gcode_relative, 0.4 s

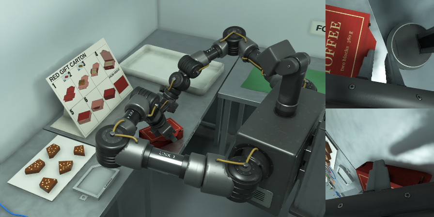R 589 -33 42, 25 59 -77, -30 -70 -64, 0. L 448 37 70, -19 -46 -87, -92 39 0, 22. Base. Camera -154 959 1023, 46 -66 -59, -82 -57 -1

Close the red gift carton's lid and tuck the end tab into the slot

T1 G91 G1 X-3.8 Y2.1 Z-0.1
T2 G91 G1 X-0.6 Y1.0 Z-2.3
